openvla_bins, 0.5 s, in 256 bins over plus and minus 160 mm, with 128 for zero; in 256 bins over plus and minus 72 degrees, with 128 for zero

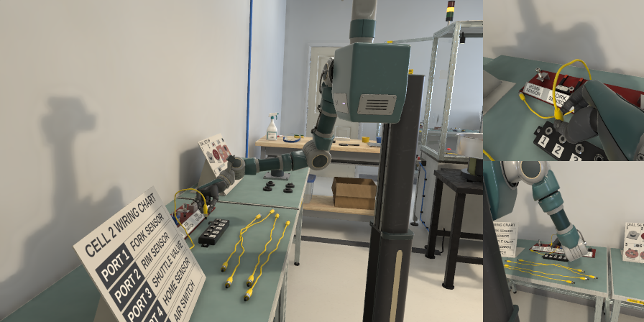R -129 177 1393, -2 82 -58, -100 -2 1, 2, tips 16 35 124, 16 57 125, 7 45 62, -10 43 56, -22 42 51. Base. Camera 535, 3 -98 -18

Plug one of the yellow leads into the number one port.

129 141 130 125 118 126 0 128 124 131 127 130 130 128 128 128 128 128 128 128 128 128 128 128 128
